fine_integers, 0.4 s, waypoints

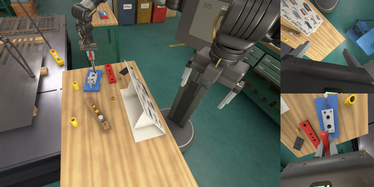R 433 -613 1041, 0 0 -100, 77 -64 0, 15. L 511 132 1340, 0 0 -100, 0 100 0, 110. Base. Camera 845 163 1635, -52 -40 -76, -67 74 6
43302,-61342,104090,28401,13415,44,1511,51058,13240,133956,18,-31377,5,11000,0,0,0

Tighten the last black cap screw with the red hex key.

42769,-61938,103541,25870,17834,40,0,51047,13237,133943,16,-31378,4,11000,4,0,3
